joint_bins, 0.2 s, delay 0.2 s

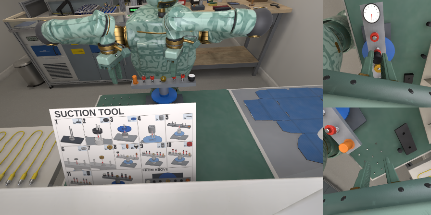R joints 132 51 -91 122 -107 121 -39, 419 -202 212, 0 -1 -100, 94 -34 0, 30. L joints 128 22 -86 119 -101 110 -47, 375 43 200, 0 -1 -100, 94 -34 0, 17. Torso joints 195. Base. Camera 986 -5 577, -72 -2 -70, 2 100 -5

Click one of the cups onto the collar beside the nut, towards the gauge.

128 128 128 129 128 128 128 69 131 128 130 127 130 130 127 19 128 128 128 128
